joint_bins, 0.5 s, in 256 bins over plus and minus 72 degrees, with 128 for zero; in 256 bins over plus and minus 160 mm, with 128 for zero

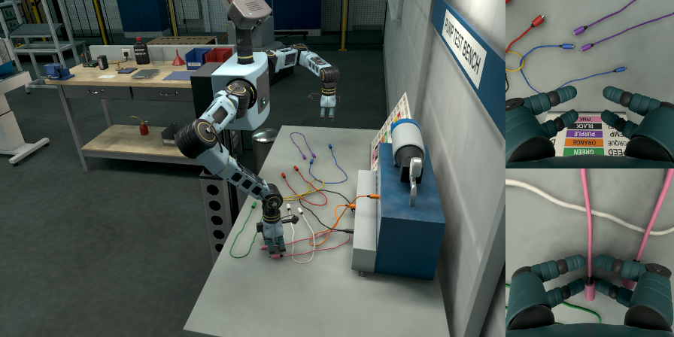R joints 74 100 -126 117 63 -44 91, 233 -437 -8, 0 0 -100, 44 -90 0, 10, tips 19 -13 109, 19 13 109, -19 14 109, -19 -14 109. L joints 75 73 -84 133 81 -87 -30, 351 238 185, 0 0 -100, 1 100 0, 29, tips 19 23 109, 19 -23 110, -19 -23 110, -19 23 110. Torso joints 811. Base. Camera 482 -1443 917, -25 83 -50, 97 25 -6

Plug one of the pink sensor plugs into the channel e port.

128 128 128 128 128 128 128 0 128 134 128 128 123 128 128 132 128 128 125 128 128 128 128 128 128 128 128 67 128 128 128 128 128 128 128 128 128 128 128 128 128 128 128 128
